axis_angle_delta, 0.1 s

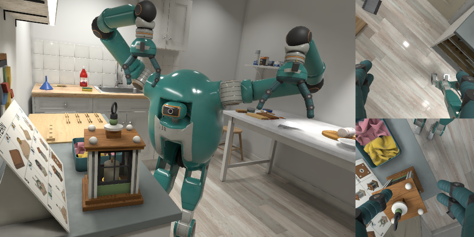R 395 -30 367, 0 1 -100, -41 91 1, 70, tips 0 -44 145, 12 43 146, -12 43 147. L 325 453 338, 30 0 -95, 0 -100 0, 126, tips 0 75 145, 12 -74 147, -12 -74 147. Base. Camera 1147 418 451, -91 -36 -23, -39 92 10

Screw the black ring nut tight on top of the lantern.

done
